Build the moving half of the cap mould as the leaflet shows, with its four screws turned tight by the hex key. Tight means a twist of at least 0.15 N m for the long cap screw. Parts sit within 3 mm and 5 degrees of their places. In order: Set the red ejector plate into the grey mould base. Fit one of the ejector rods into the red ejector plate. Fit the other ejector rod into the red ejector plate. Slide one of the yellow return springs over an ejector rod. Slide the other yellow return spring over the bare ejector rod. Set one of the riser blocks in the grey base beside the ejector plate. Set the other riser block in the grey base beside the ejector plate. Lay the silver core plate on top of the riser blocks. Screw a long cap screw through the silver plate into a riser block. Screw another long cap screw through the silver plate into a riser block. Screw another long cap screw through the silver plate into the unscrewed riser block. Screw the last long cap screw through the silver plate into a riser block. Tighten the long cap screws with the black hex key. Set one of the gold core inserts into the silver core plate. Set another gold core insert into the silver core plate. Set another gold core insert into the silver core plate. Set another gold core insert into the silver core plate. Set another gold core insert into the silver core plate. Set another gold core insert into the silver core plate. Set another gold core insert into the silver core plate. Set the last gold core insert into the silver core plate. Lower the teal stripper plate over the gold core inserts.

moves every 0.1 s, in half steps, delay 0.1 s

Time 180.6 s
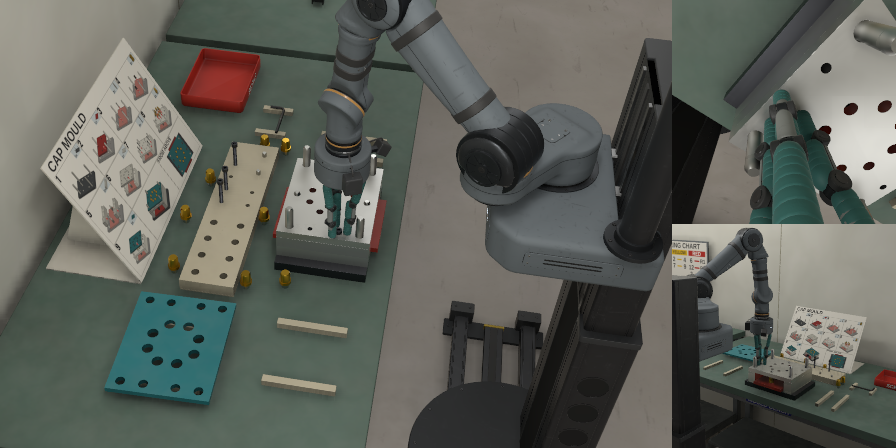C544 R510802560500600500400500509019e522671550

R500502497501474501500
hold
hold
hold
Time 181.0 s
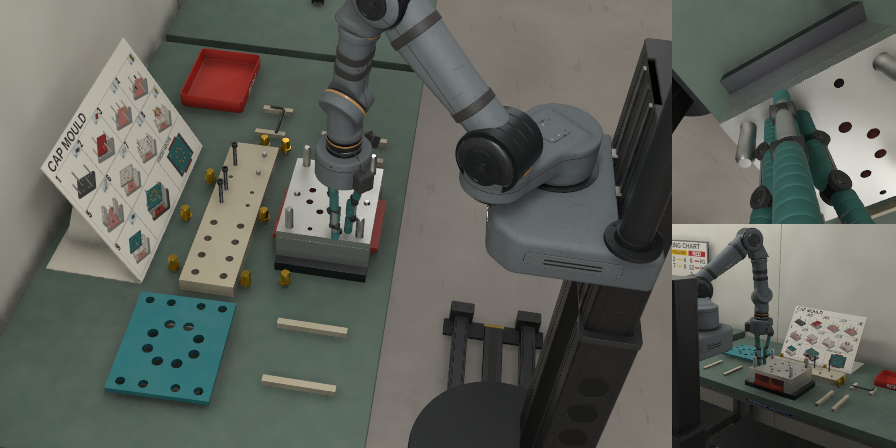C544 R510802560500600501400500492019e522671550

R500502500500518500491
R500502500500540500491
R499502501500570500493
R497500503500594500500
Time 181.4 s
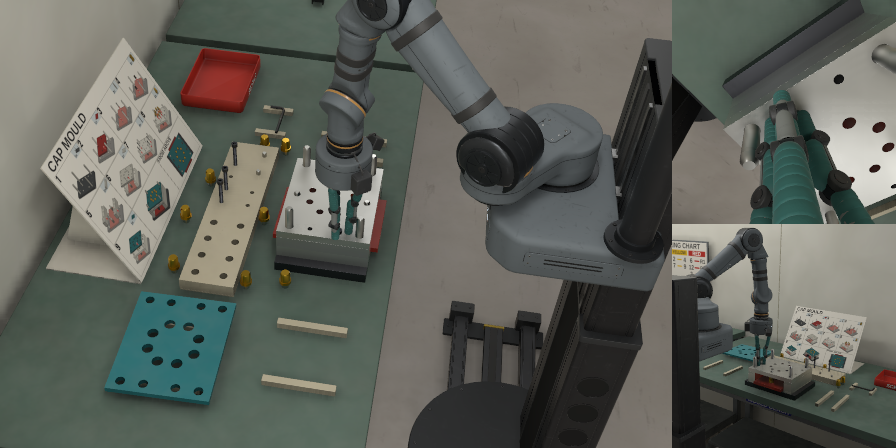C544 R510802559500600500401500511014e523672550

R499500504500604500500
R499500504500606500500e515506490
R499500504503606500500
R500500503503608500500
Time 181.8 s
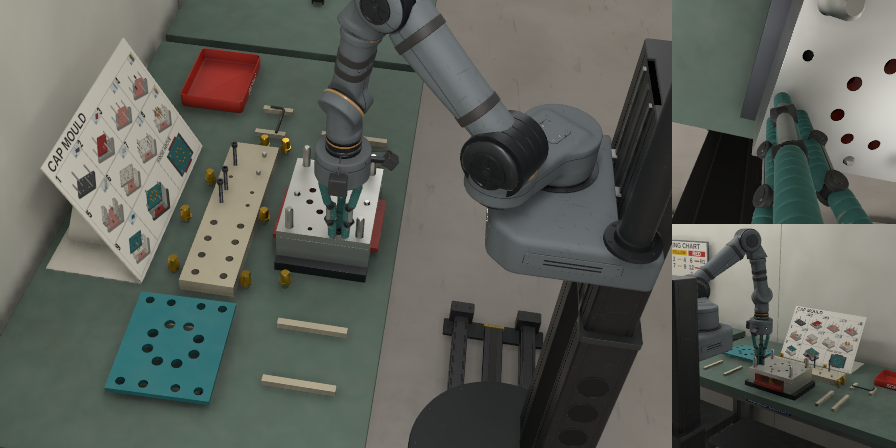C544 R510802559500600500435500576013e525673548

R499500504501608501500
R502500504500606500500
R502500504500606500500
R500500503501606501500
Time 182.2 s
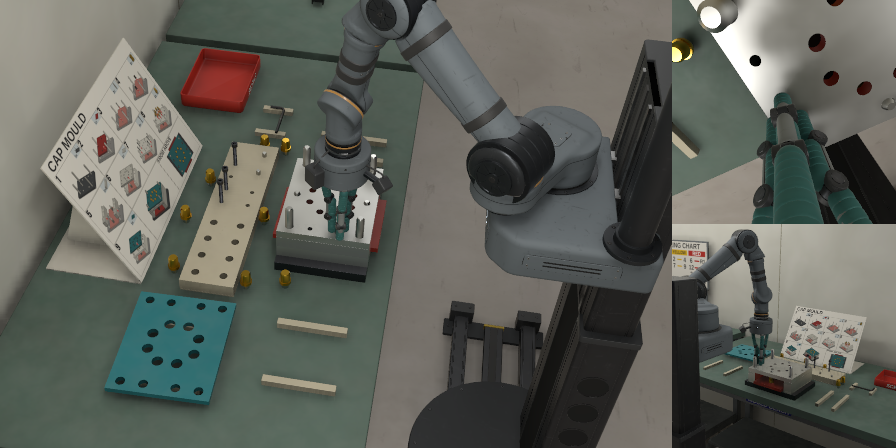C544 R510802559500600500509500600013e526673547

R500500503501608501497
R500500503501606501500
R500500503500606500500
R500500503500606500496
